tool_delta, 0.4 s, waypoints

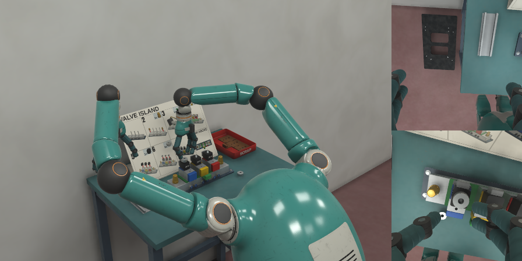R -65 850 1551, 0 100 -1, 60 1 80, 40, tips 0 -30 145, 12 28 146, -12 27 146. L -290 745 1317, 0 100 0, 79 0 61, 126, tips 0 75 145, 12 -74 147, -12 -74 147. Base. Camera 1007, -1 44 90, 100 3 0

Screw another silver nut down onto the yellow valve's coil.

R480488500500500400501t500500500i500500500m500502500 L501500501500500500500 B499500500
